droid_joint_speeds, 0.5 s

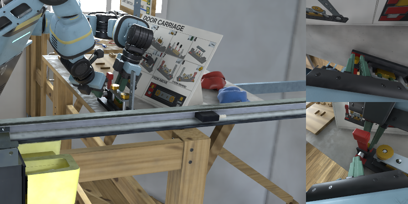R joints 158 4 -141 126 -20 -19 -33, 405 67 33, 24 70 -67, 94 -33 0, 0. L joints 113 25 -84 92 104 -102 -81, 463 99 34, -31 0 -95, 48 -86 -16, 15. Torso joints 412. Base. Camera 674 -1553 555, -5 95 -31, 99 8 8

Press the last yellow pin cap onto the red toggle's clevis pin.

[0.00, 0.00, 0.00, 0.00, 0.00, 0.00, 0.00, 1.00, 0.00, 0.00, 0.00, 0.03, 0.00, 0.00, 0.03, 1.00, 0.000, 0.000, 0.000, 0.000]
